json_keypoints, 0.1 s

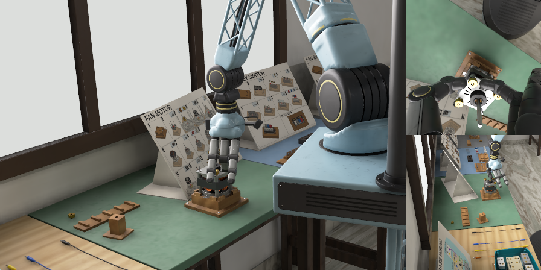R 488 -288 916, 0 0 -100, -19 98 0, 24, tips 0 -25 158, 30 123 159, 0 23 160, -30 122 160. Base. Camera -184 1257 1524, 42 -86 -29, -90 -42 -6
{"arm": {"points": [488.3, -287.7, 1036.4, 492.8, -310.1, 916.5, 484.2, -266.4, 916.3], "thumb": [0.0, -25.0, 157.9], "index": [30.3, 122.8, 158.7], "middle": [0.0, 22.7, 159.6], "ring": [-30.3, 121.9, 159.5]}, "base": [0.0, 0.0, 0.000]}

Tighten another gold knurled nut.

{"arm": {"points": [488.2, -287.9, 1036.3, 499.9, -307.5, 916.4, 477.3, -269.2, 916.2], "thumb": [0.0, -24.7, 157.8], "index": [30.3, 125.1, 156.5], "middle": [0.0, 23.1, 159.8], "ring": [-30.3, 125.4, 156.2]}}
